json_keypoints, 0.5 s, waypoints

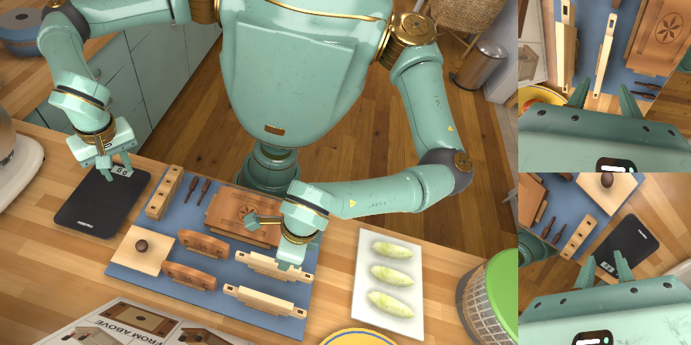R 452 -290 187, 0 0 -100, 81 -59 0, 34. L 496 117 134, 1 0 -100, -100 0 -1, 51. Base. Camera 755 74 758, -58 -9 -81, -28 96 9
{"right": {"points": [452.4, -290.8, 307.5, 430.7, -274.6, 187.5, 474.1, -306.0, 187.4]}, "left": {"points": [495.2, 116.6, 254.3, 460.5, 116.7, 134.1, 531.1, 116.5, 134.5]}, "base": [0.0, 0.0, 0.000]}

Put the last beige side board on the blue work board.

{"right": {"points": [452.4, -290.1, 307.8, 430.7, -274.1, 187.9, 474.1, -305.5, 187.8]}, "left": {"points": [427.0, 228.3, 302.7, 391.8, 228.5, 182.7, 462.3, 228.4, 182.7]}, "base": [0.2, -0.2, 0.000]}
